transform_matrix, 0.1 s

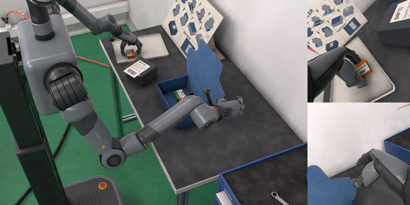R 674 -210 207, 37 80 -48, 90 -43 -2, 46, tips 17 15 123, 26 78 125, 6 78 125, -15 79 121. L 462 463 22, 0 0 -100, -99 12 0, 64, tips 17 -7 124, 27 -87 125, 6 -87 125, -13 -40 67. Base. Camera 51 -1138 1271, 22 67 -70, 94 -33 -2
right matrix: 0.218 0.903 0.370 0.674 0.423 -0.429 0.798 -0.210 0.879 -0.017 -0.476 0.207; gripper: 0.046; thumb: 0.017 0.015 0.123; index: 0.026 0.078 0.125; middle: 0.006 0.078 0.125; ring: -0.015 0.079 0.121
left matrix: -0.117 -0.993 -0.004 0.462 -0.993 0.117 0.003 0.463 -0.003 0.004 -1.000 0.022; gripper: 0.064; thumb: 0.017 -0.007 0.124; index: 0.027 -0.087 0.125; middle: 0.006 -0.087 0.125; ring: -0.013 -0.040 0.067
base: 0.000 0.000 0.000

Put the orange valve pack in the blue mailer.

right thumb: 0.017 0.016 0.123
left matrix: -0.117 -0.993 -0.004 0.461 -0.993 0.117 0.003 0.462 -0.003 0.004 -1.000 0.021; gripper: 0.052; thumb: 0.017 -0.013 0.124; index: 0.026 -0.080 0.125; middle: 0.006 -0.079 0.125; ring: -0.013 -0.040 0.066
